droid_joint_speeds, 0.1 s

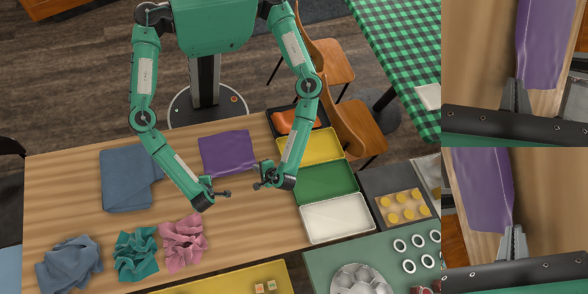R joints 75 18 -100 46 -58 97 -59, 630 -146 24, -62 26 -74, 77 0 -64, 3. L joints 80 9 -115 43 -43 91 -59, 628 71 27, -62 -26 -74, -77 1 64, 3. Torso joints 657. Base. Camera 1034 -239 1293, -39 13 -91, 25 97 3

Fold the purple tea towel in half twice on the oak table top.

[0.00, 0.00, 0.00, 0.00, 0.00, 0.00, 0.00, 0.85, 0.00, 0.00, 0.00, 0.00, 0.00, 0.00, 0.00, 0.85, 0.000, 0.000, 0.000, 0.00]
